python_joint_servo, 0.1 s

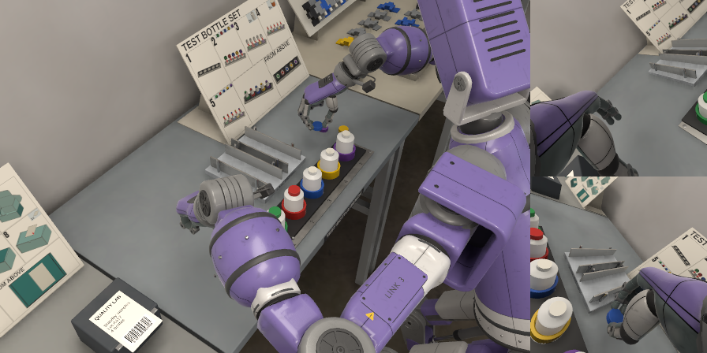R joints 97 56 -64 124 65 -71 30, 486 -127 104, 0 -1 -100, 82 57 0, 19, tips 15 29 124, 24 63 125, 6 63 125, -10 43 56. L joints 124 91 -86 121 -95 62 -164, 450 346 152, 0 0 -100, -96 27 0, 80, tips 15 1 124, 24 -94 126, 6 -94 125, -10 -40 66. Torso joints 399. Base. Camera -17 792 922, 42 -58 -70, -81 -58 -1
right.servo_j([1.693, 0.981, -1.123, 2.156, 1.142, -1.231, 0.529])
right.gripper.move(0.019)
right.move_thumb(0.015, 0.029, 0.124)
right.move_index(0.024, 0.063, 0.125)
right.move_middle(0.006, 0.063, 0.125)
right.move_ring(-0.010, 0.043, 0.056)
left.servo_j([2.172, 1.595, -1.509, 2.115, -1.665, 1.089, -2.855])
left.gripper.move(0.080)
left.move_thumb(0.015, 0.001, 0.124)
left.move_index(0.024, -0.094, 0.126)
left.move_middle(0.006, -0.094, 0.125)
left.move_ring(-0.010, -0.040, 0.066)
torso.move(0.399)
base.move(0.000, 0.000, 0.000)

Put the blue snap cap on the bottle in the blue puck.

right.servo_j([1.740, 0.859, -1.140, 2.238, 1.088, -1.349, 0.705])
right.gripper.move(0.005)
right.move_thumb(0.016, 0.046, 0.119)
right.move_index(0.022, 0.054, 0.122)
right.move_middle(0.006, 0.054, 0.121)
left.servo_j([2.173, 1.595, -1.507, 2.115, -1.663, 1.091, -2.855])
left.gripper.move(0.079)
left.move_thumb(0.015, 0.000, 0.124)
left.move_index(0.024, -0.093, 0.126)
